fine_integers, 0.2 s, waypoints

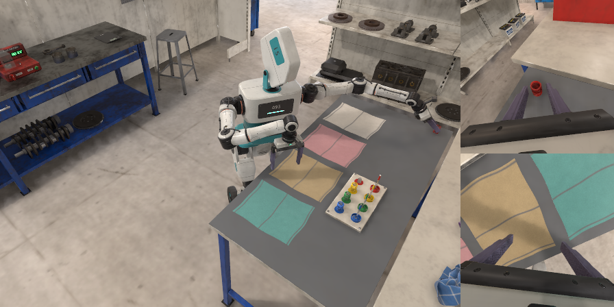R 437 -52 921, 0 0 -100, 0 -100 0, 128. L 362 931 880, 31 66 -68, 90 -43 0, 48. Base. Camera 1481 -597 2052, -72 18 -67, 26 97 -2
43743,-5179,92142,-31413,-3,-11,12800,36152,93112,88045,-21521,-13649,-9333,4834,0,0,0

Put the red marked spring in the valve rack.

43749,-5184,92135,-31420,5,-5,12800,36710,94207,86906,-21470,-13582,-9336,4684,-1,0,1
